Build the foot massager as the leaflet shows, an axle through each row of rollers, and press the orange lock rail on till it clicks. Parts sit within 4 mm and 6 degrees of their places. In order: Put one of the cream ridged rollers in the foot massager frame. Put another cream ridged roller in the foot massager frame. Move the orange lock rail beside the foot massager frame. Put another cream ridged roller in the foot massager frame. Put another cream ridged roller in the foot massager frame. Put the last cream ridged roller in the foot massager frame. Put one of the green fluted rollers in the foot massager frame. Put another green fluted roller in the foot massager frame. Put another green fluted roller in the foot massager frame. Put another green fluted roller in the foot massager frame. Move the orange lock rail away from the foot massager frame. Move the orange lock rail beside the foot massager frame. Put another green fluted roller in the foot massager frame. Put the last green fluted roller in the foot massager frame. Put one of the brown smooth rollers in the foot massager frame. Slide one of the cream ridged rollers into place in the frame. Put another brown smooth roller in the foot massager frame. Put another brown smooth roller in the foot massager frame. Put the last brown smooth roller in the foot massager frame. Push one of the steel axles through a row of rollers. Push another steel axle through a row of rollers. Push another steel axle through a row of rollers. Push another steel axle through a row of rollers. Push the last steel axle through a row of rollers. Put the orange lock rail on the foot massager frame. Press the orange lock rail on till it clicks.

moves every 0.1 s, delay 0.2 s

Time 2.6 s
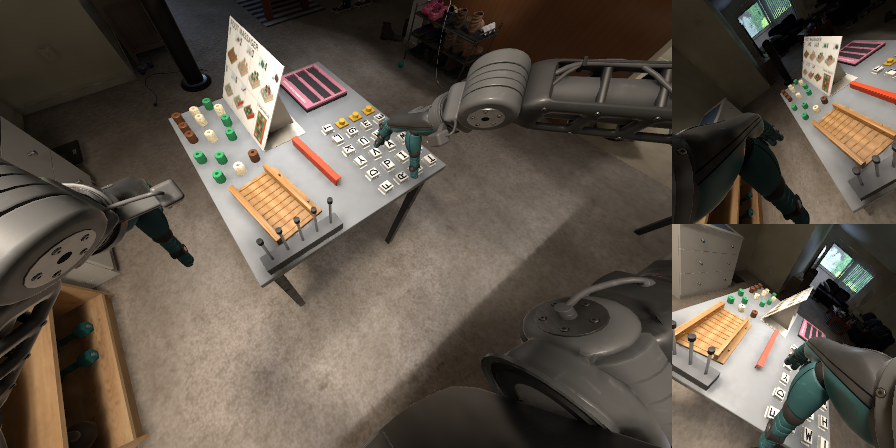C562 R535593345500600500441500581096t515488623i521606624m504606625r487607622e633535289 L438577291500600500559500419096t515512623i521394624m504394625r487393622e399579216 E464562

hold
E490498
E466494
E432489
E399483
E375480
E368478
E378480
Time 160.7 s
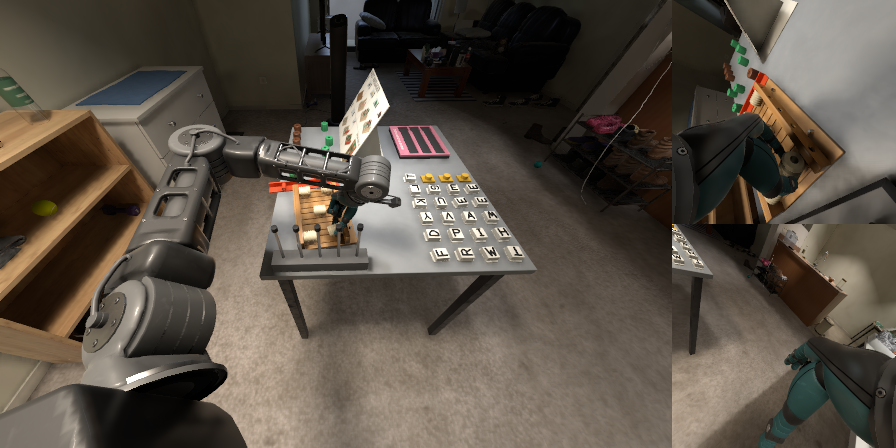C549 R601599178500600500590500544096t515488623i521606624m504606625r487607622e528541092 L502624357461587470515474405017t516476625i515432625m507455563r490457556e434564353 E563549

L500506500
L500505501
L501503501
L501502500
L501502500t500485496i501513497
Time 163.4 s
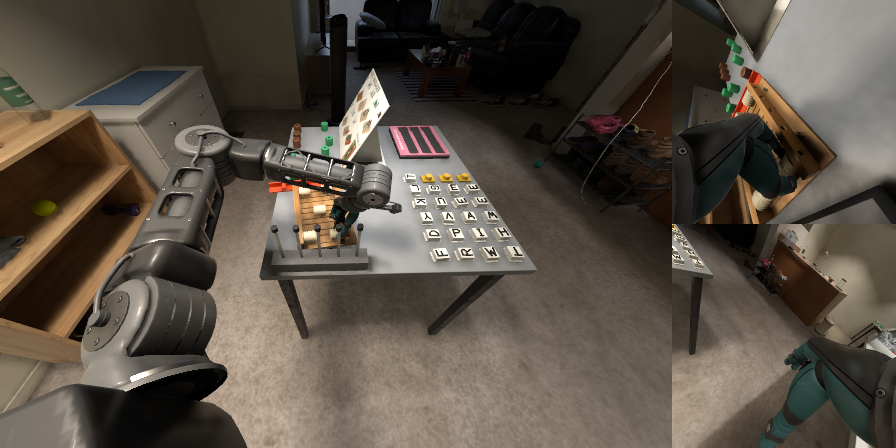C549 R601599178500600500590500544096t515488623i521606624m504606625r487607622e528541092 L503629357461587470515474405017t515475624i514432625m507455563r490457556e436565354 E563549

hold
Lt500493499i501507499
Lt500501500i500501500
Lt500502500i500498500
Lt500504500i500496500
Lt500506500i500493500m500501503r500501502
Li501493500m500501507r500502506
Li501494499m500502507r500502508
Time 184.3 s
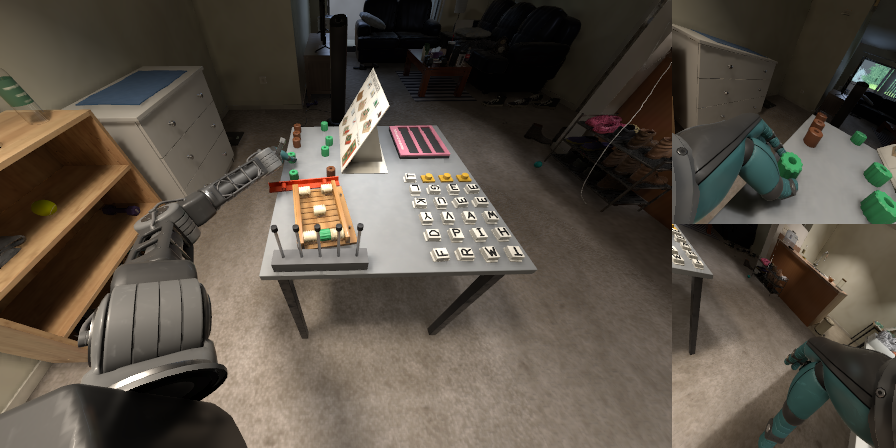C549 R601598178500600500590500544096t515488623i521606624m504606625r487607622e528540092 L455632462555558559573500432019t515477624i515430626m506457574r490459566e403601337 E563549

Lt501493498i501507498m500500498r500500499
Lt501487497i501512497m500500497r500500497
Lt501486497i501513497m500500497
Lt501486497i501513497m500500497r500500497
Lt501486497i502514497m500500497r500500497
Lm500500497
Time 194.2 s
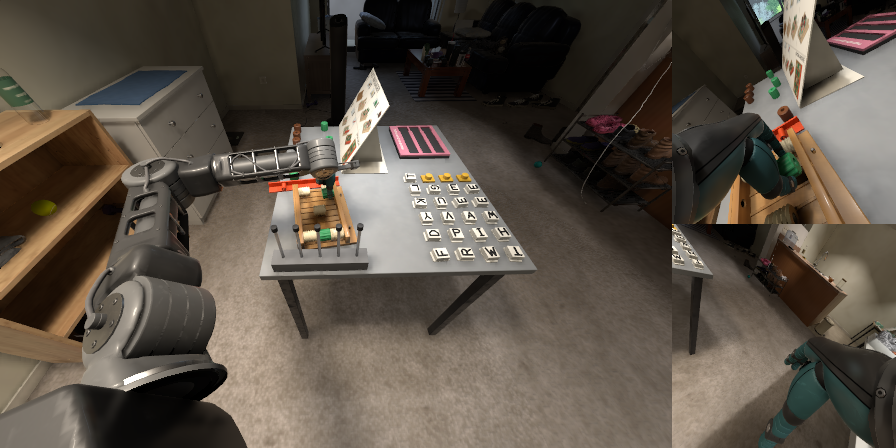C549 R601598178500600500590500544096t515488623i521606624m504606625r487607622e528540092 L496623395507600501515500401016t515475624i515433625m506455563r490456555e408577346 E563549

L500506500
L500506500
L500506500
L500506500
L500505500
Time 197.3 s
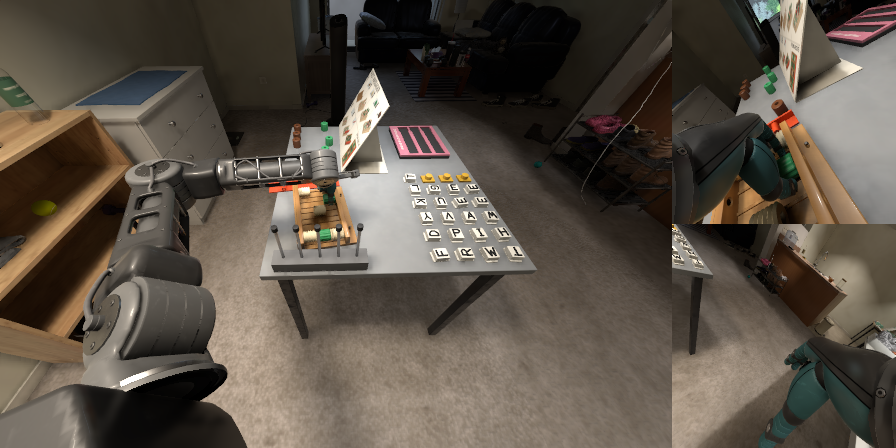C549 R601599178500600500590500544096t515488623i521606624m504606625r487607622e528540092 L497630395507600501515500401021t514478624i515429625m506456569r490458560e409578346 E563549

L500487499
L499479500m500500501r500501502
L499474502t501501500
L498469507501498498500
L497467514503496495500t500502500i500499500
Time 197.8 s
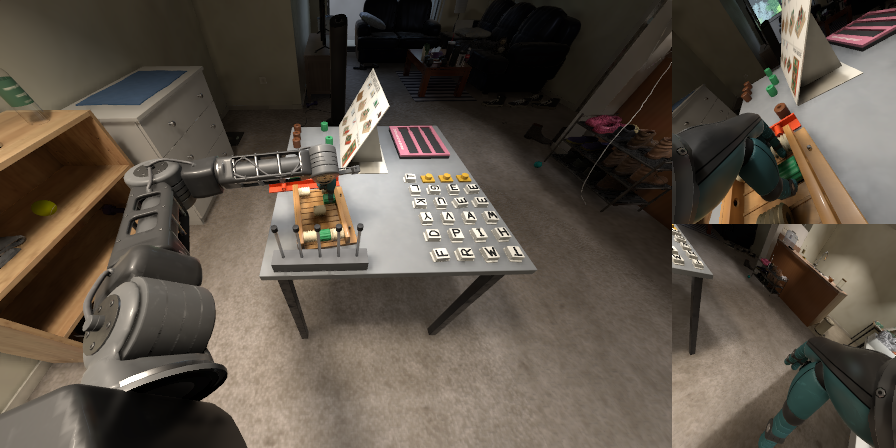C549 R601599178500600500590500544096t515488623i521606624m504606625r487607622e528540092 L497625395507600501515500401021t514478624i515427625m506457573r490460565e409578346 E563549

L495475523505493491500
L494485531506491489500i500498500
L492491535507490487500
L492491535508490486500t500502500
L493492534508490486500i500499500e496507497
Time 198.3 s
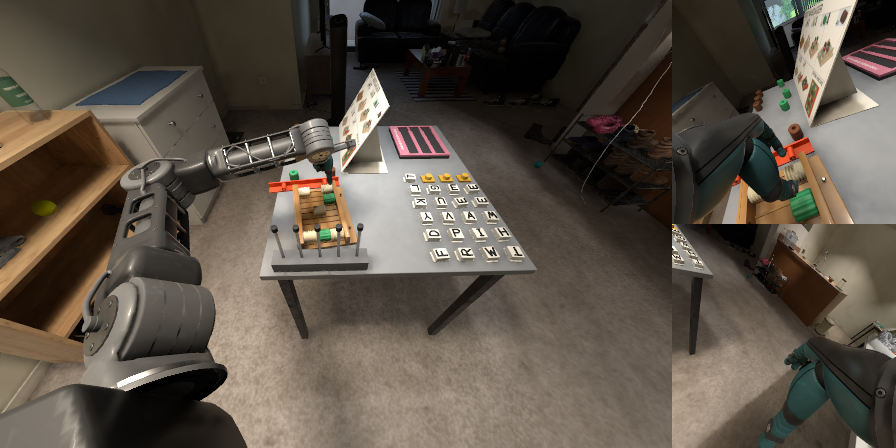C549 R601599178500600500590500544096t515488623i521606624m504606625r487607622e528540092 L496612404517598508524503403024t515480624i515426625m506457574r490460566e408578345 E563549

L494492533508489487500i500499500e499505499
L494492533508489486500
L493493534508489486500t500501500i500498500
L493498536508490486500
L494502539508490487500t500501500
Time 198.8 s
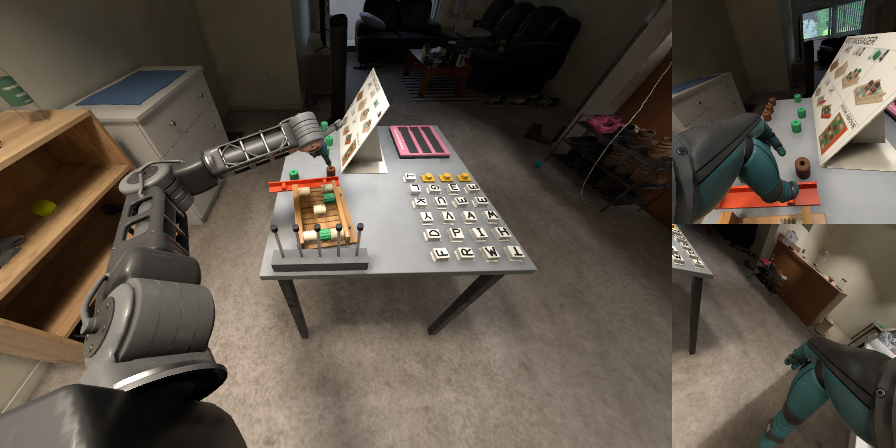C549 R601598178500600500590500544096t515488623i521606624m504606625r487607622e528540092 L494607422537589525543507410026t515482624i515424625m506457574r490460566e406579344 E563549

L494507541507490487500
L493512543507490488500
L492518542506492489500
L493520541506493491500
L493522540505493492500
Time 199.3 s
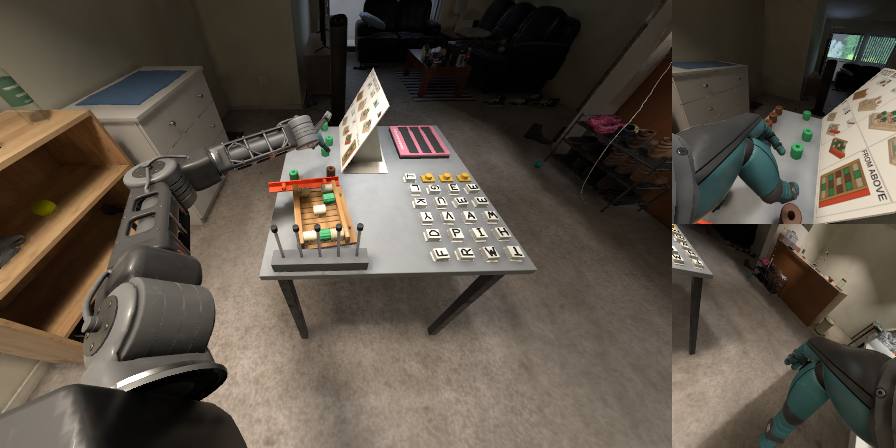C549 R601598178500600500590500544096t515488623i521606624m504606625r487607622e528540092 L491608443551575543560505420028t515483624i515423625m506457574r490460566e410577346 E563549

L494522540505493492500
L494524539504494492500
Re500500500 L496524536504495493500e536500511
L500524526503496496500e533507508
L503525516501498498500
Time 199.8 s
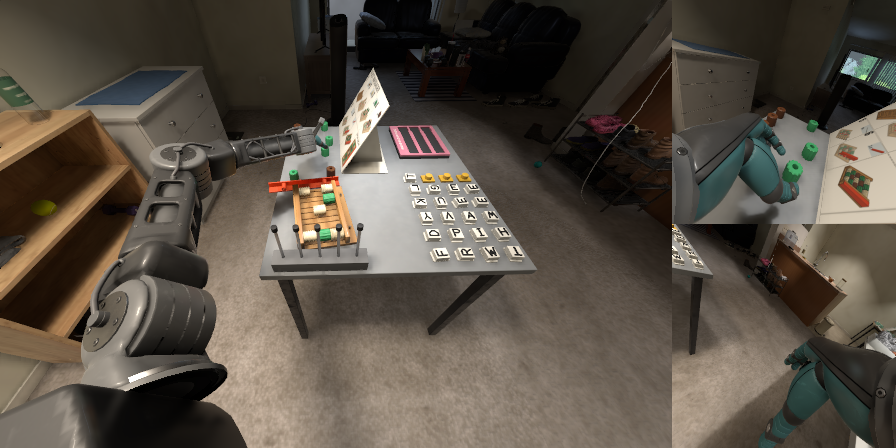C549 R601598178500600500590500544096t515488623i521606624m504606625r487607622e528540092 L488620466556562555570501428028t515483624i515423625m506457574r490460566e426572352 E563549

L505521509
L504517506
L505514505
L505511504
L503507502
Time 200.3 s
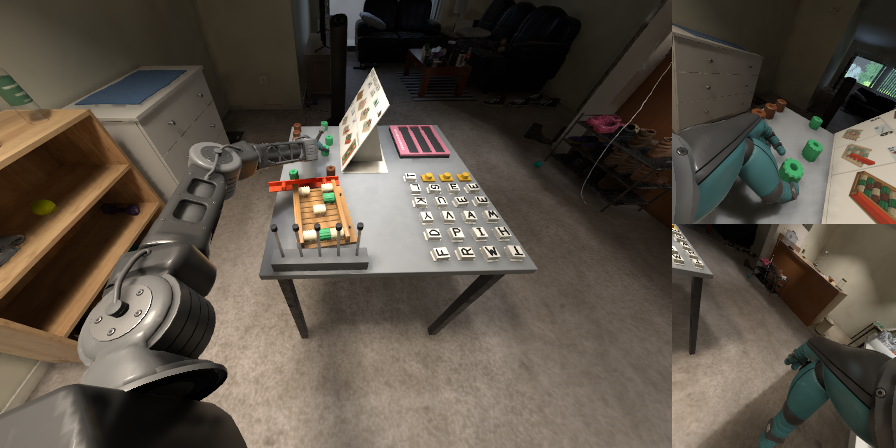C549 R602596177500600500589500546096t515488623i521606624m504606625r487607622e531538089 L485627469555559559573500431028t515483624i515423625m506457574r490460566e434572349 E563549

hold
hold
hold
Lt500495500i500504500
hold
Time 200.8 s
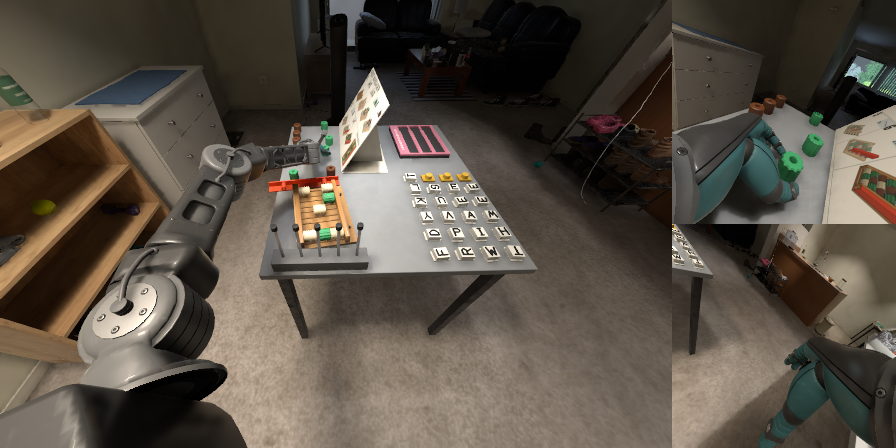C549 R602596177500600500589500546096t515488623i521606624m504606625r487607622e531538089 L486630470555559559573500432028t515483624i515423625m506457574r490460566e438573349 E563549

Li500504500
Lt500497500i500504500
Lt500497500i500504500
Li500504500
Lt500497500i500504500
Lt500499500i500502500
Lt501493499i501506499m500500498r500500498
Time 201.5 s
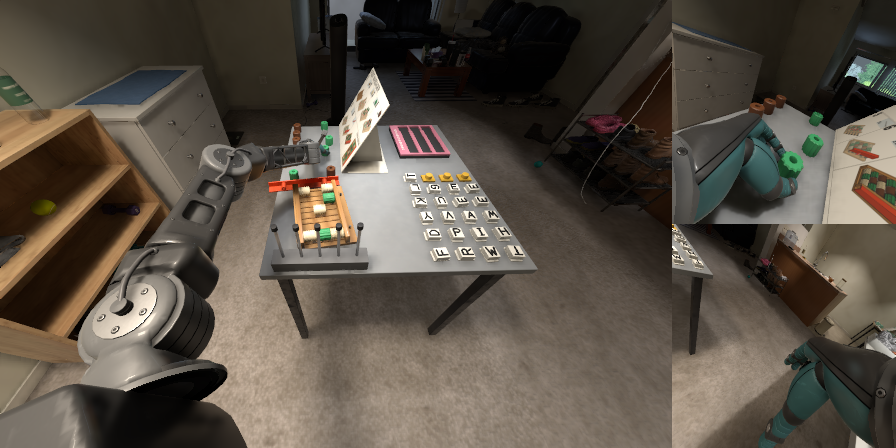C549 R602596177500600500589500546096t515488623i521606624m504606625r487607622e531538089 L486630470555559559573500432019t515477624i515430625m506457574r490460566e437573349 E563549

Lt501489498i501511498m500500497r500500497
Lt501488497i501511497m500500497
Lt501487497i501513497m500500497r500500497
Lt501487497m500500497r500500497
Lt501487497i502513497m500500497
Lt501486497m500500497r500500497
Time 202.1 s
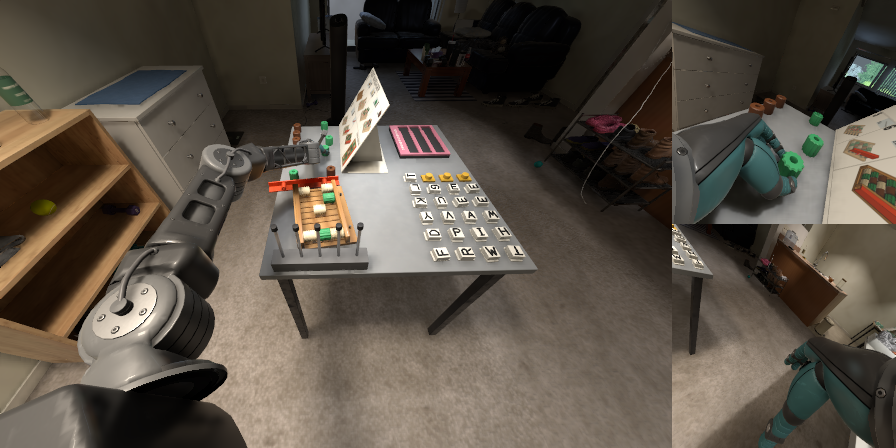C549 R602596177500600500589500546096t515488623i521606624m504606625r487607622e531538089 L486630470555559559573500432016t515475624i515431625m506457569r490460562e437573349 E563549

L501499500m500500497
L501492499m500500497r500499497
L501483498i501514497m500500497
L499474497
L500468496m500499498r500499498
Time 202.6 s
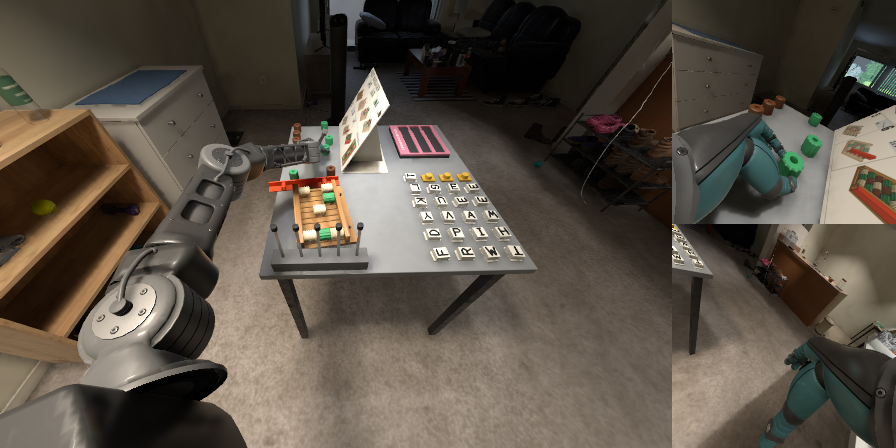C549 R602596177500600500589500546096t515488623i521606624m504606625r487607622e531538089 L486628470555559559573500432016t515475624i516431625m506457565r490459558e437573349 E563549

L500465493499500501500
L500465489498501504500
L500473484495503508500m500499500r500499499
L500483480493505512500
L500491478492507515500
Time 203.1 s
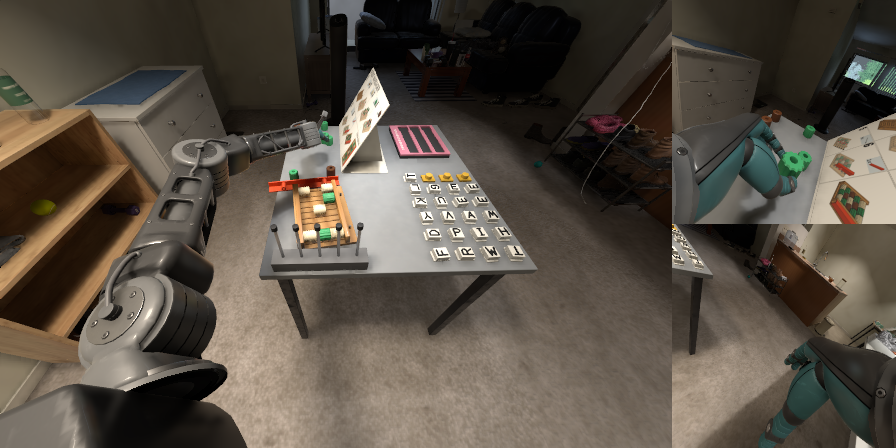C549 R602596177500600500589500546096t515488623i521606624m504606625r487607622e531538089 L486611466553562557572502431017t515475624i515431625m506456563r490458556e428569348 E563549

L499495479491507516500
L500496479491506515500
L500497479491506515500
L500497479491506515500
L500496480491506515500
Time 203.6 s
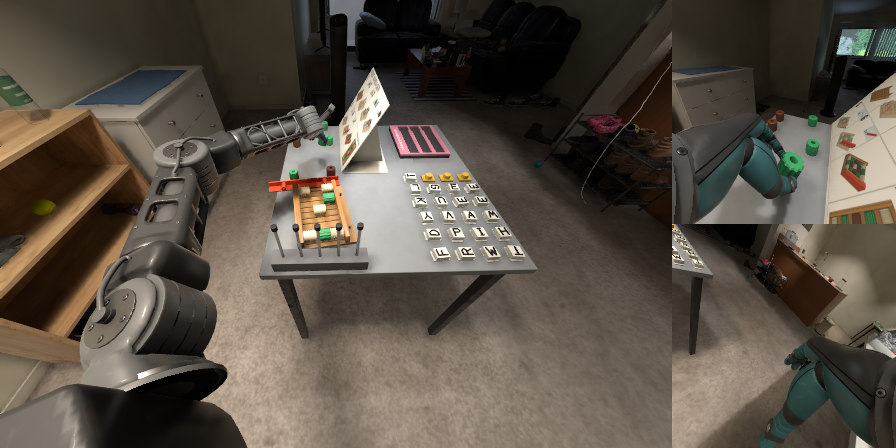C549 R602596177500600500589500546096t515488623i521606624m504606625r487607622e531538089 L485608455540582542563508423017t515475624i515431625m506455563r490457555e422568346 E563549

L501496481491506515500
L501496481491506515500
L501496481491506515500
L501497480491506515500
L501497479491506516500
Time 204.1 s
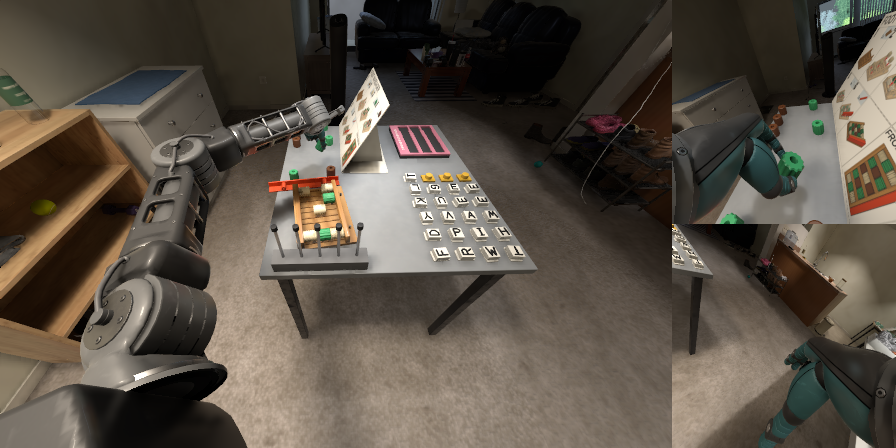C549 R602596177500600500589500546096t515488623i521606624m504606625r487607622e531538089 L484607444520595524552511415017t515475624i515431625m506455563r490457555e422567346 E563549

L500497479491506516500
L500497479491506515500
L501498480491506515500
L501499479491505515500
L501499479491505515500t500486496
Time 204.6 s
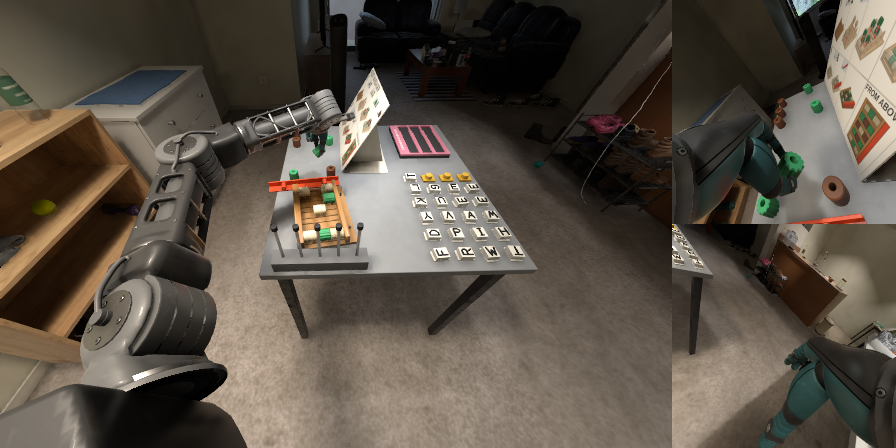C549 R602596177500600500589500546096t515488623i521606624m504606625r487607622e531538089 L484606431492599507538509408017t515475624i515431625m506455563r490457555e425565347 E563549

L501499479491506516500
L501500480491506516500
L501500480491506515500e510493502
L501499479491506515500
L501500478491506515500
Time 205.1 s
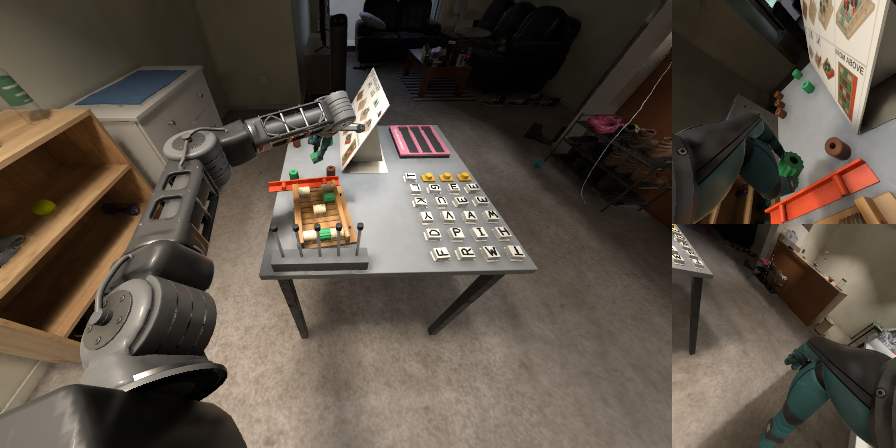C549 R602596177500600500589500546096t515488623i521606624m504606625r487607622e531538089 L483605421468595495528505404017t514475624i515431625m506455563r490457555e429564348 E563549

L501504478491505515500
L501510477492504512500
L501516477494504509500
L501520479497502506500
L500521483
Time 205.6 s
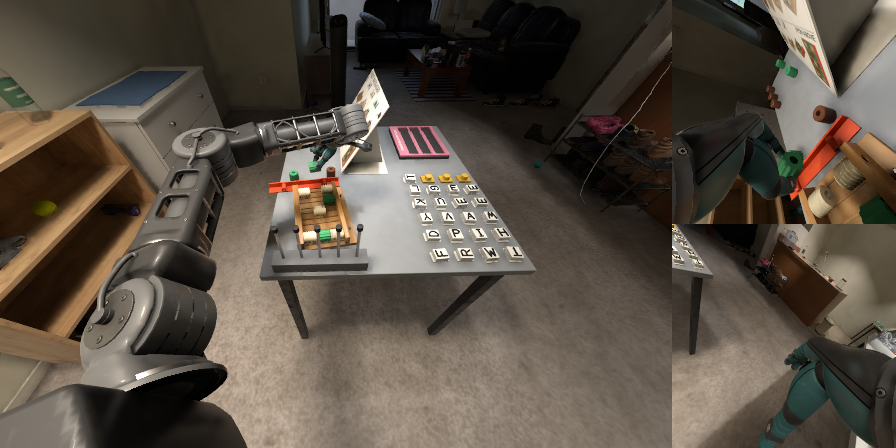C549 R601599178500600500590500544096t515488623i521606624m504606625r487607622e528540092 L486611413446583487517496402017t514475624i515431625m506455563r490457555e435566354 E563549

L500519488
L500515491
L501509494
hold
hold
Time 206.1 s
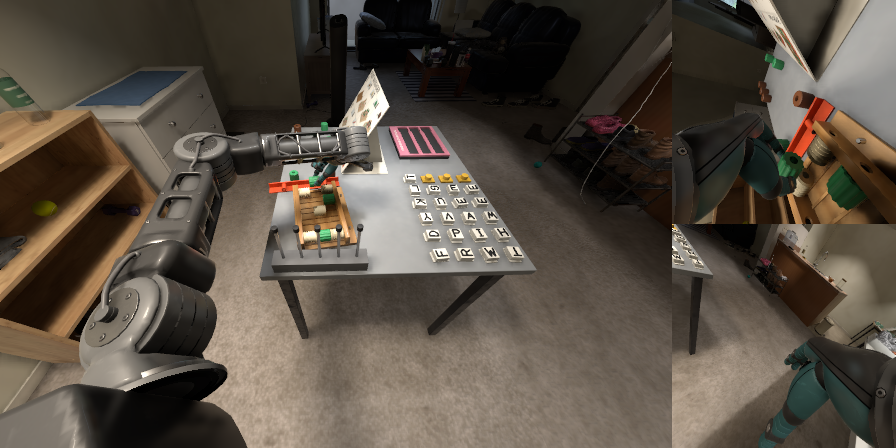C549 R601599178500600500590500544096t515488623i521606624m504606625r487607622e528540092 L486620406442581487516495401017t514475624i515431625m506455563r490457555e434568354 E563549

hold
L500500501
hold
L499501502
L499503503
L499504503
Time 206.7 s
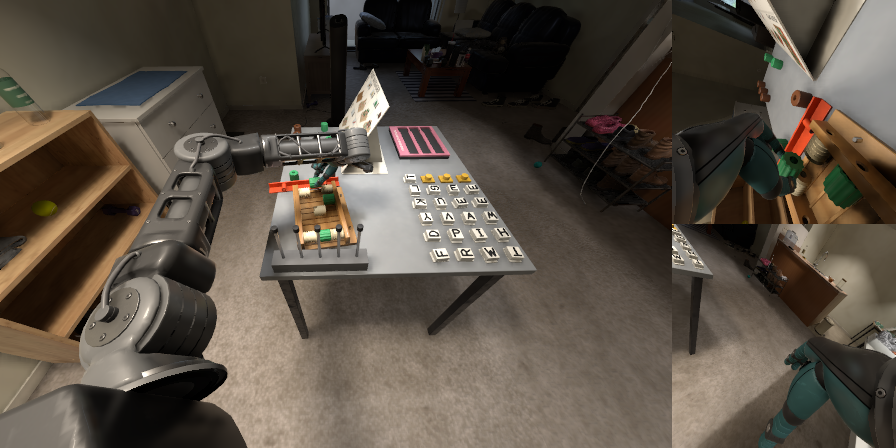C549 R601599178500600500590500544096t515488623i521606624m504606625r487607622e528540092 L486620406443581487516495401017t514475624i515431625m506455563r490457555e434568354 E563549

L500504501
L500505500
L500506500
L500506500
L500505500
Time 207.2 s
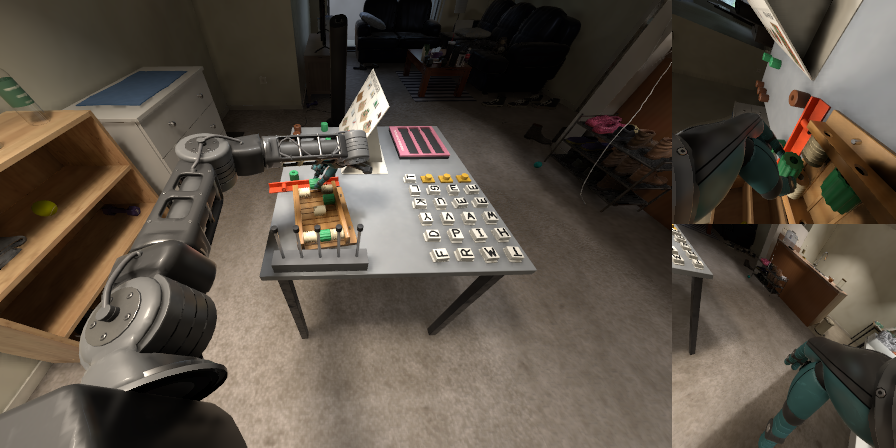C549 R601599178500600500590500544096t515488623i521606624m504606625r487607622e528540092 L486622407442581487516495401017t514475624i515431625m506455563r490457555e434569354 E563549

L500505501
L500505501
L500505500
L500505500
L500505500
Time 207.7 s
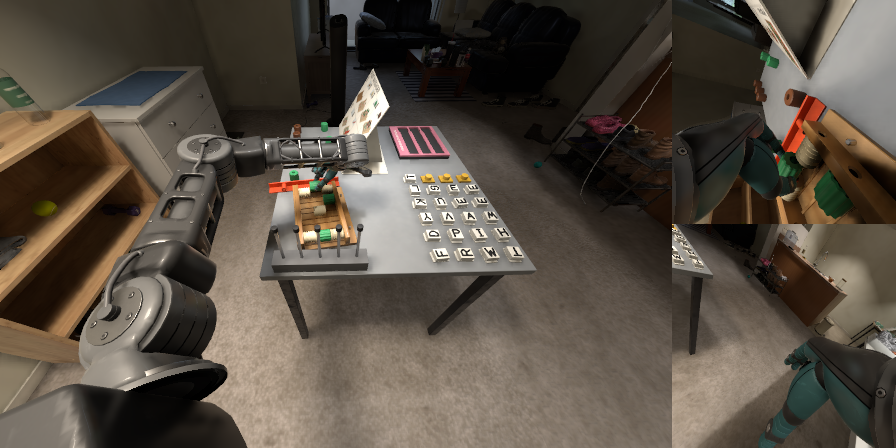C549 R601599178500600500590500544096t515488623i521606624m504606625r487607622e528540092 L486625407443581487516495401017t514475624i515431625m506455563r490457555e435569354 E563549

L500505500
L500505500
L500504500
L500504500
L500503500
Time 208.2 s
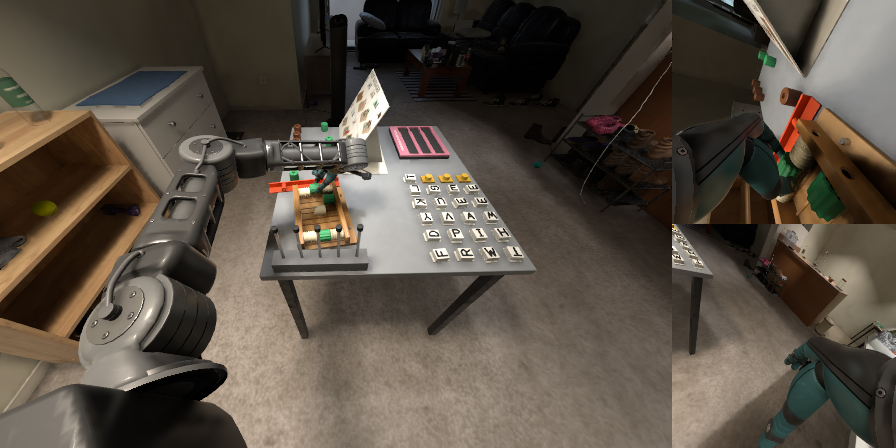C549 R601599178500600500590500544096t515488623i521606624m504606625r487607622e528540092 L486628407442581487516495401017t514475624i515431625m506455563r490457555e435570354 E563549

L500503500
L500503500
L500503500
L500503500
L500502501
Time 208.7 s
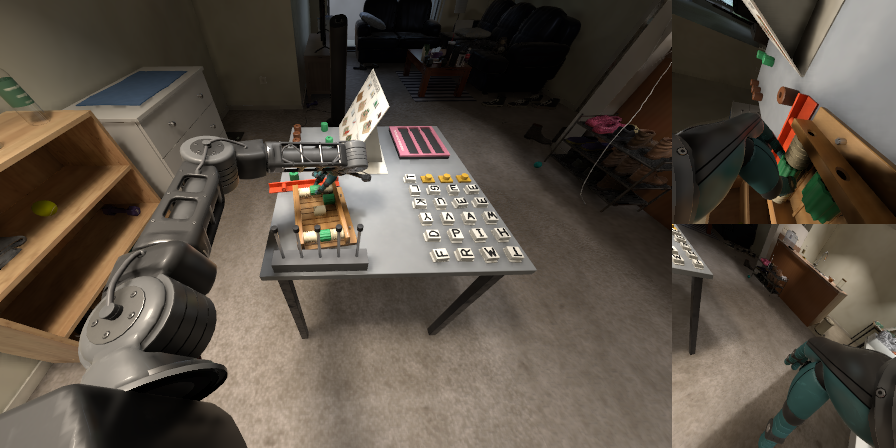C549 R601599178500600500590500544096t515488623i521606624m504606625r487607622e528540092 L486629407443581487516495401017t514475624i515431625m506455563r490457555e435570354 E563549

L500500500
hold
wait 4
Lt502487497
Lt501494499i501506499
Lt500501500i500499500
